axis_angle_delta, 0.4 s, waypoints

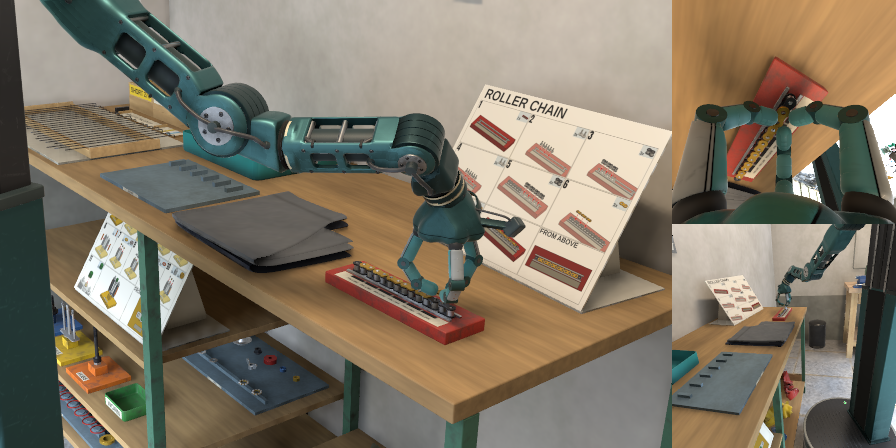R 243 -557 46, -1 0 -100, -93 37 1, 15, tips 0 -17 136, 13 8 136, -13 8 136. Base. Camera -835 -966 551, 83 45 -33, 49 -87 3

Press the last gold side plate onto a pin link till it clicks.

position: 0.0 0.0 0.0; rotation: -0.30 0.08 0.95 0.1; gripper: 1.2; thumb: 0.0 0.2 -0.1; index: 0.0 -0.1 0.0; middle: 0.0 -0.2 -0.1
base: 0.0 0.0 0.0
